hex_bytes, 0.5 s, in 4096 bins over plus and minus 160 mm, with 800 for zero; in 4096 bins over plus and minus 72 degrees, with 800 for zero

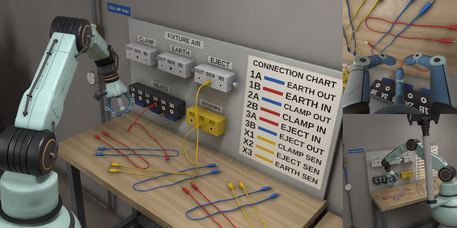R -189 741 1422, 27 95 -15, -24 22 95, 21, tips 0 -18 133, 16 9 132, -16 9 132. Base. Camera 880, 0 46 89, 100 0 0

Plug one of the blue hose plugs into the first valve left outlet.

9397AC9208BDA84C68DA9800800800800800800800800800800800800
